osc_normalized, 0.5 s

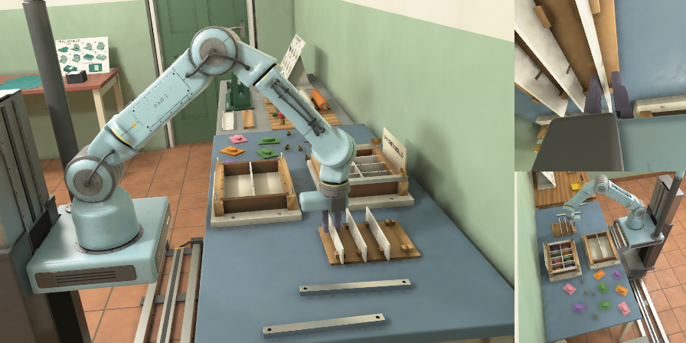R 609 -89 44, 0 0 -100, -100 0 0, 15. Base. Camera 409 -1046 603, 3 92 -39, 100 -6 -7

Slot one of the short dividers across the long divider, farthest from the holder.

[-0.011, 0.002, -0.016, 0.000, 0.000, 0.000, 0.58, 0.000, 0.000, 0.000]
